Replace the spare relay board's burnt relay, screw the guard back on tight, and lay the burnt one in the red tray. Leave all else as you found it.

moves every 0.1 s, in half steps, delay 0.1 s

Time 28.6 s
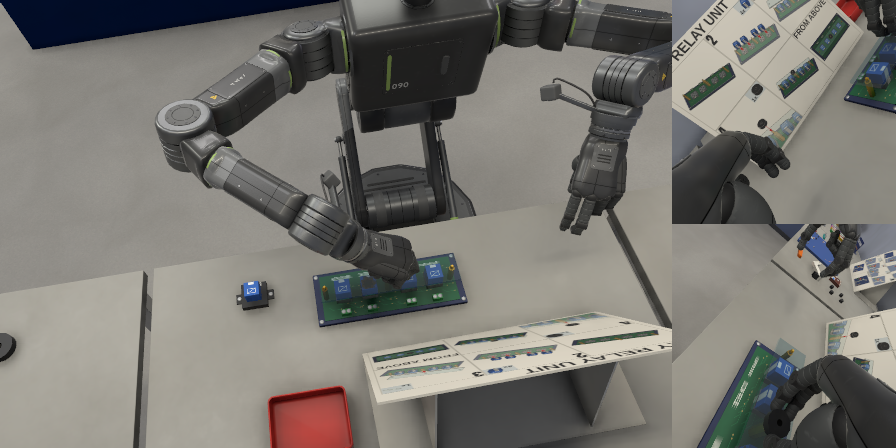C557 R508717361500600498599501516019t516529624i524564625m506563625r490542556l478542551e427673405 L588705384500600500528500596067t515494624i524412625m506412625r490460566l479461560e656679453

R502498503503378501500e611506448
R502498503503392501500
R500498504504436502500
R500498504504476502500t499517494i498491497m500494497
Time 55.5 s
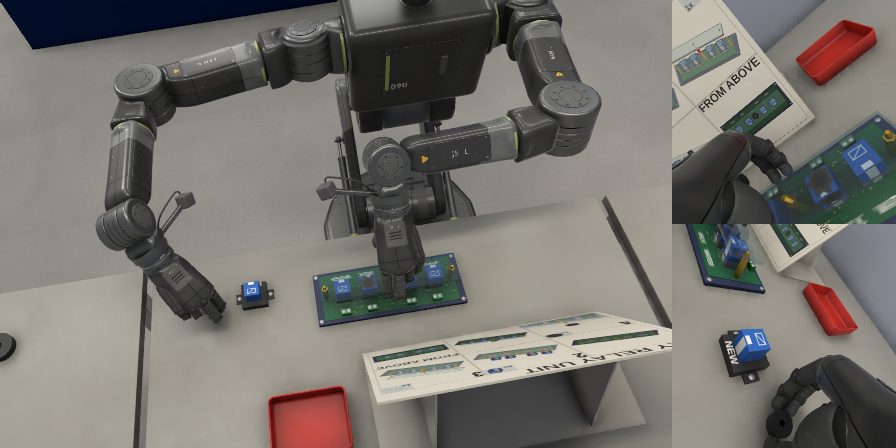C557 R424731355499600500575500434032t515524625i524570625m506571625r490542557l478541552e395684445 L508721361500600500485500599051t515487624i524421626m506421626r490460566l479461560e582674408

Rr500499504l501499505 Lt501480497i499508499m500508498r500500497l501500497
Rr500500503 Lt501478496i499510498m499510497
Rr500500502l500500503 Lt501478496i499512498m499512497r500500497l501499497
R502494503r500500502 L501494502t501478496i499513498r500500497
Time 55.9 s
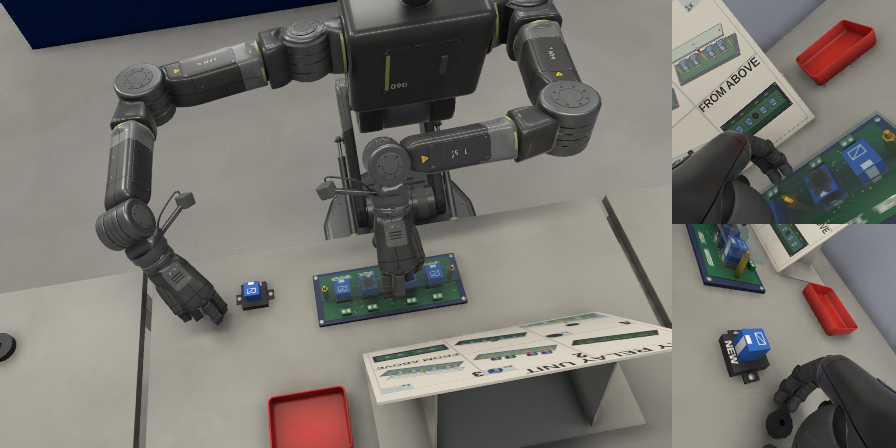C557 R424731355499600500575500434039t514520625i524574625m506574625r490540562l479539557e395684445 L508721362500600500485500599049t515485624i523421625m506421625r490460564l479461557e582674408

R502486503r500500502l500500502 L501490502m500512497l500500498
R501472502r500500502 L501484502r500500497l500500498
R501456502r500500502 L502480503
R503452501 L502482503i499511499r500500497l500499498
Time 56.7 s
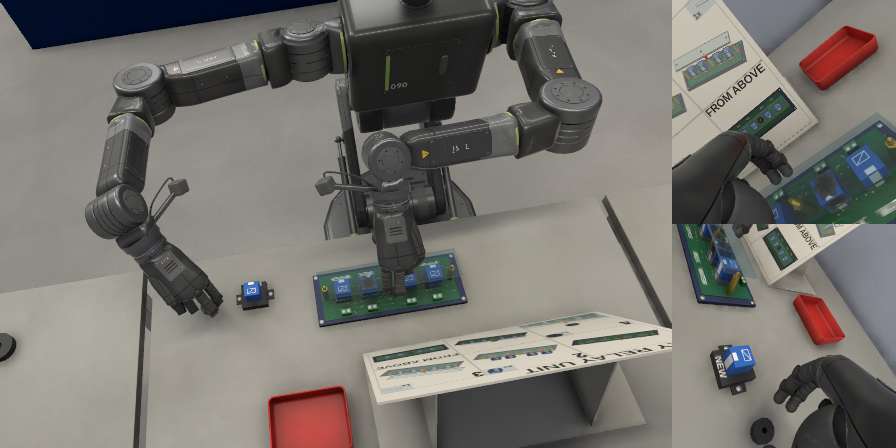C557 R424721355499600500575500434039t514519625i524574625m506574625r490540566l478539559e395682444 L508718361500600500485500599048t515485624i523422626m506422625r491460558l479459553e582672408

hold
Lr500498499
hold
R502496503
R505496504
hold
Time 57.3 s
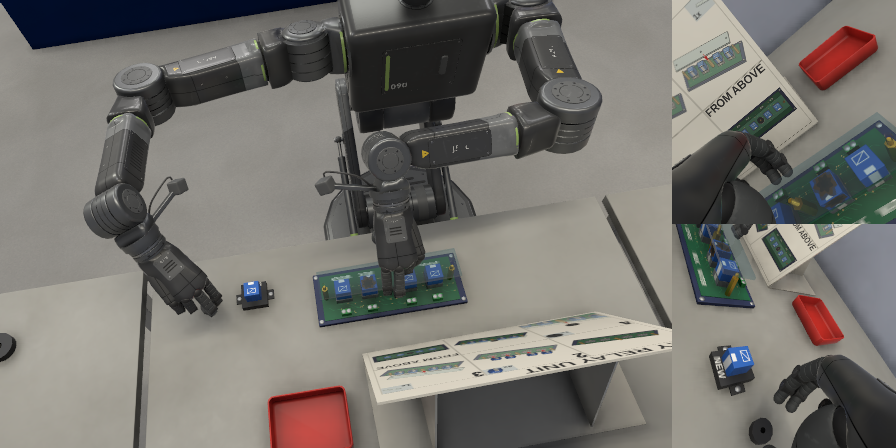C557 R424721355499600500575500434039t514519625i524574625m506574625r490540566l478539559e395682444 L508718361500600500485500599048t515485624i523422626m506422625r490457556l478459551e582672408

R504496502
hold
hold
R502484503 L504484502
R507468503500502500500e499490498 L504470502
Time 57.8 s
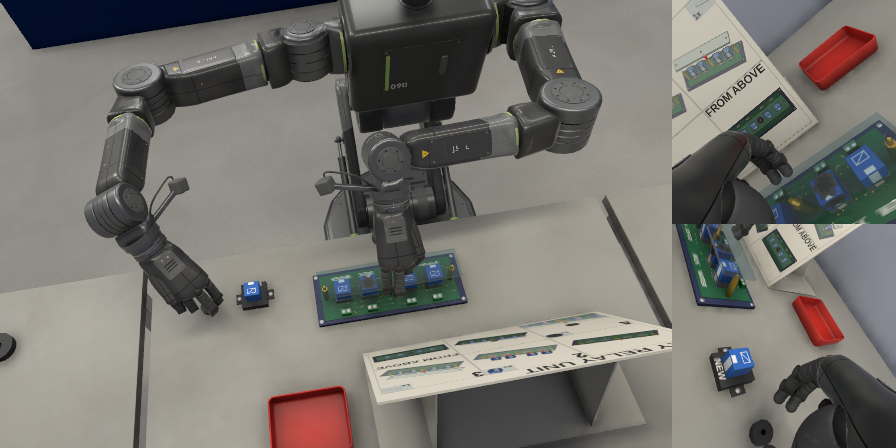C557 R424720355499600500575500434039t514519625i524574625m506574625r490540566l478539559e395682444 L508718361500600500485500599048t515485624i523422626m506422625r490457556l478459551e582672408

R525448503500508500500e502484496 L509454504
R549438506500514500500 L523450507
R579454509500520500500 L559466514
R604476507500526500500 L593488519e588496508
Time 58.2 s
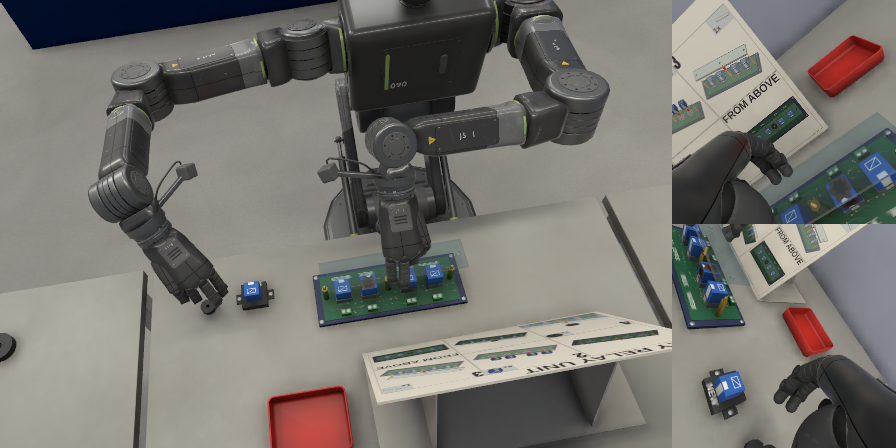C557 R431710355500600500570500429039t514519625i524574625m506574625r490540566l478539559e396680444 L511709362500600500485500599048t515485624i523422626m506422625r490457556l478459551e583668409

R616494507500530500500 L611498522e601500514
R615496509500532500500 L616498521e604502521
R614496511500534500500e518478465 L614498522e605502530
R615496509500536500500e526472452 L612498523
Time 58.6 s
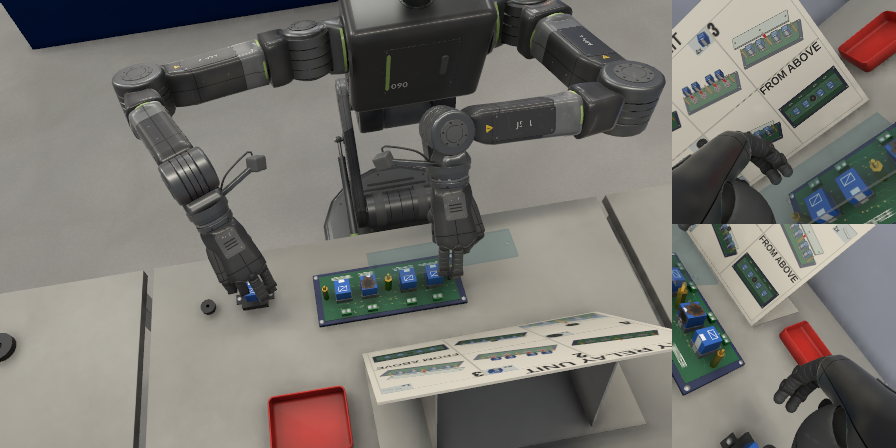C557 R454709357499600500554501416039t514519625i524574625m506574625r490540566l478539559e397678440 L534709366499600499485501599048t515485624i523422626m506422625r490457556l478459551e604668412

R615496509499536498500e536468441 L612498523
R618500510499534498500e548466431 L615500524
R618496510499532498500 L617500523
R615498509500530500500 L614502522
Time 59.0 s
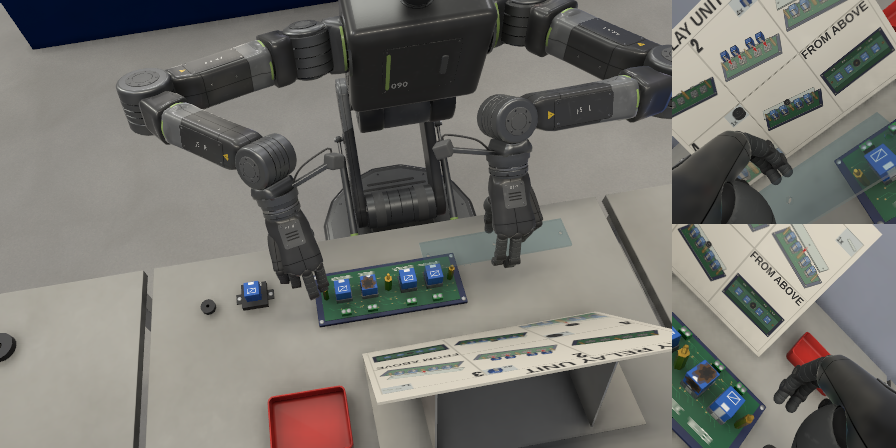C557 R478709358499600500532501405039t514519625i524574625m506574625r490540566l478539559e405671428 L557709371499600499485501599048t515485624i523422626m506422625r490457556l478459551e626669421

R602506508500524500500 L604500521
R588516508500518500500 L594498521
R554522506500512500500e545490462 L570498517
R524524504e520498483 L544498510
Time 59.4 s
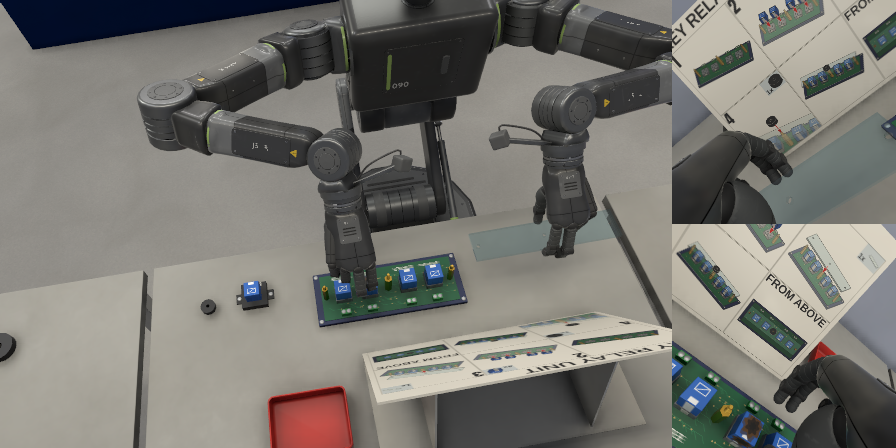C557 R498712360499600501516501401039t514519625i524574625m506574625r490540566l478539559e418666414 L578710375499600499485500599048t515485624i523422626m506422625r490457556l478459551e643673435

R504516502e504502495 L518498505
L504498502
hold
hold
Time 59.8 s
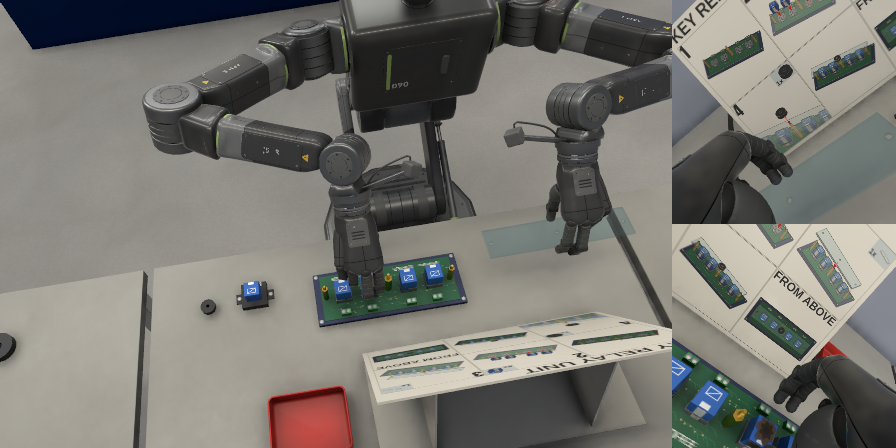C557 R499715360499600501515501401039t514519625i524574625m506574625r490540566l478539559e421666411 L582710375500600500485500599048t515485624i523422626m506422625r490457556l478459551e647674439

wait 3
R498498501
hold
hold
R499498503
hold
hold
R499506503
R499518506499500498500
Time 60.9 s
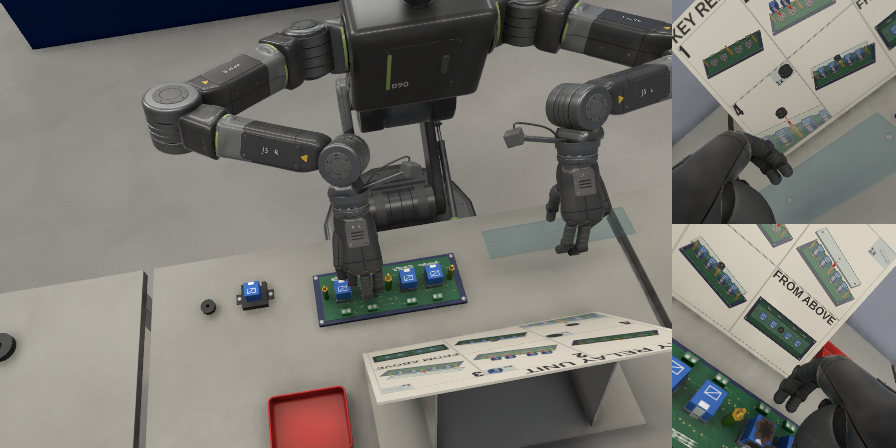C557 R499715360499600501515501401039t514519625i524574625m506574625r490540566l478539559e421666412 L582710375500600500485500599048t515485624i523422626m506422625r490457556l478459551e647674439

R499532506
R499540506497500499500
R500536504
R499526503
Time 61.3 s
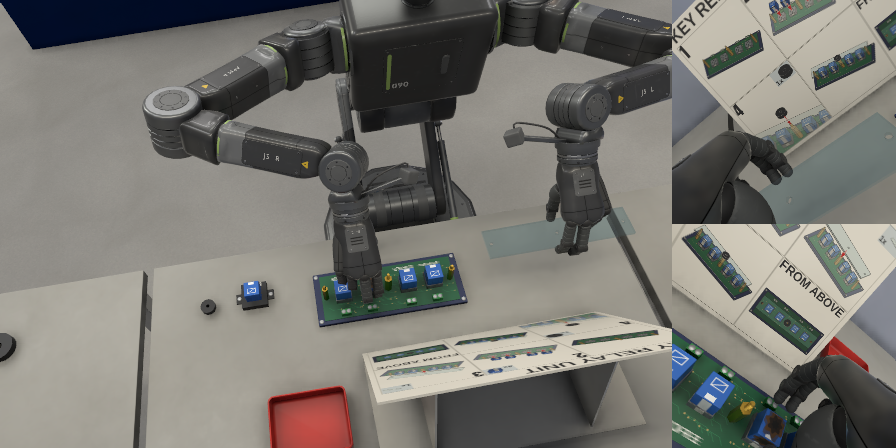C557 R499721360500600500515500401039t514519625i524574625m506574625r490540566l478539559e420669411 L582710375500600500485500599048t515485624i523422626m506422625r490457556l478459551e647674439

hold
R499502503
hold
hold
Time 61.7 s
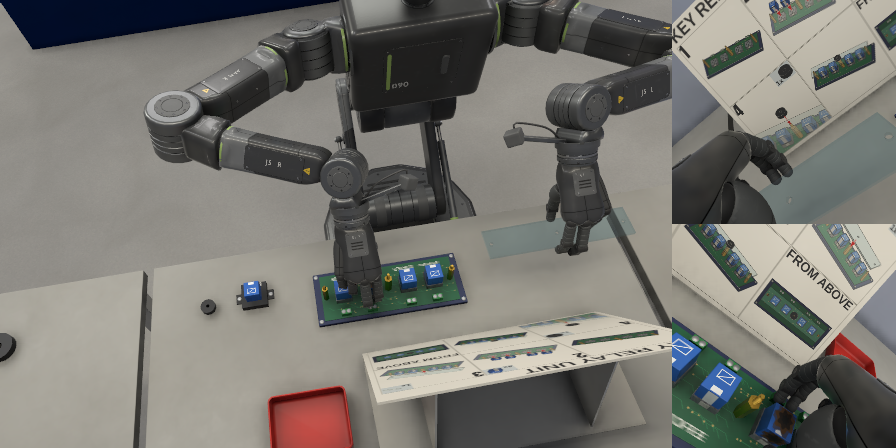C557 R499724360500600499515500401039t514519625i524574625m506574625r490540566l478539559e420670411 L582710375500600500485500599048t515485624i523422626m506422625r490457556l478459551e647674439

hold
Rt501507500i500495500m501495500
hold
Rt500507500i500495500m500495500
Rt500506500i500495500m500494500
Rt500506500i500495500m500495500
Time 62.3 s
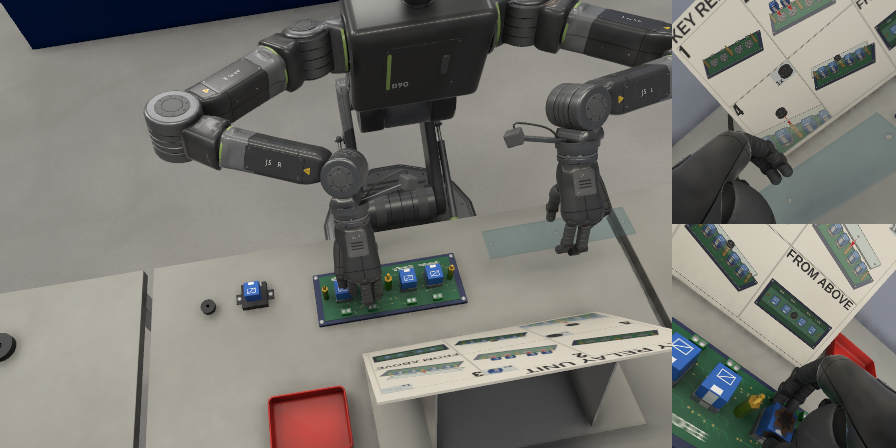C557 R499724360500600500515500401028t515526625i524569625m507569625r490540566l478539559e420671411 L582710375500600500485500599048t515485624i523422626m506422625r490457556l478459551e647674439

Rt500501500i500497500m500499500
Rt501511497i499495499m500495498r500500499
Rt502521493i498491497m499491496r500500497l501500497
Rt503529489i498487496m499487494
Rr500500497
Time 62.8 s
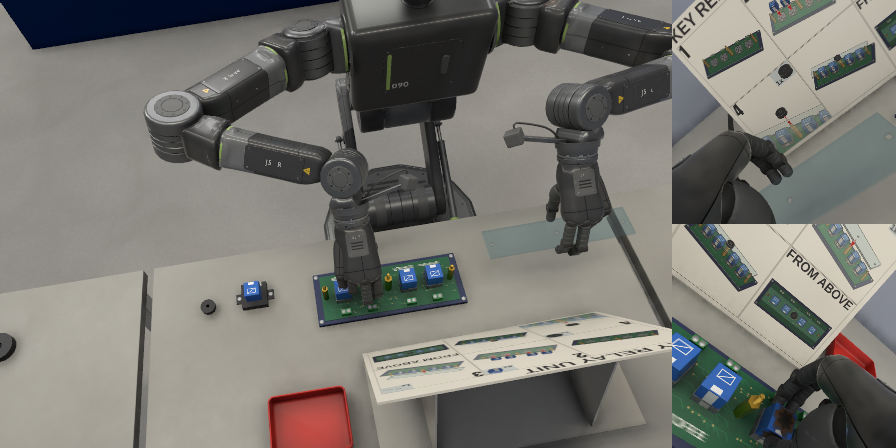C557 R499724360500600500515500401023t515528625i524567626m506567626r490540565l479539559e420671411 L582710375500600500485500599048t515485624i523422626m506422625r490457556l478459551e647674439

R501494502i498486496m500486495r500500497l501500498
R500486500l500500498
R500478500r500500497l500500498
R501470502r500500497l500500498 L499496503
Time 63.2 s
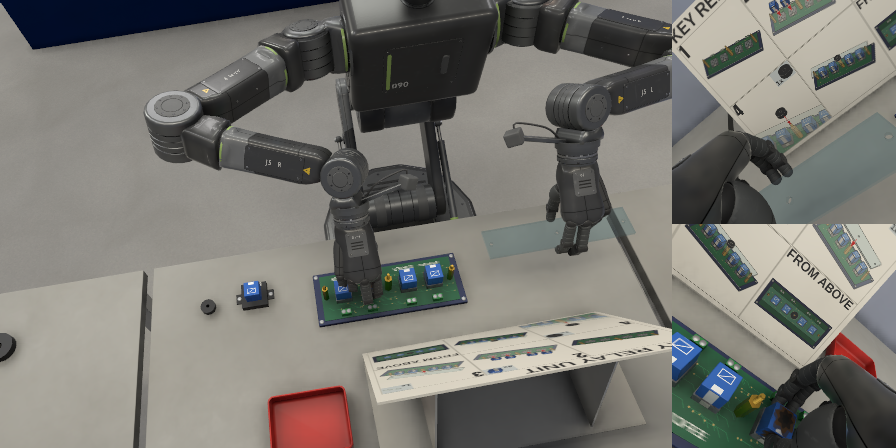C557 R499724361500600500515500401022t515529625i524567626m507567626r490540561l479539555e420670411 L582710375500600500485500599048t515485624i523422626m506422625r490457556l478459551e647674439

R501460502
R499456503r500501498l500501498e499478506
R499468503
R501472502
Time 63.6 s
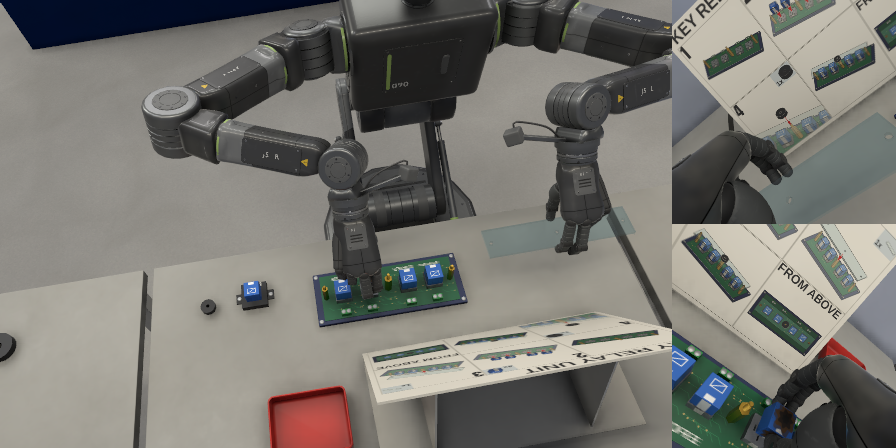C557 R499718361500600499515499401022t515529625i523566626m507566626r490540558l479540553e420668412 L582710375500600500485500599048t515485624i523422626m506422625r490457556l478459551e647674439

R501480502t502527490m499486494r499501499l500501499
hold
hold
Rr500501499l500501499
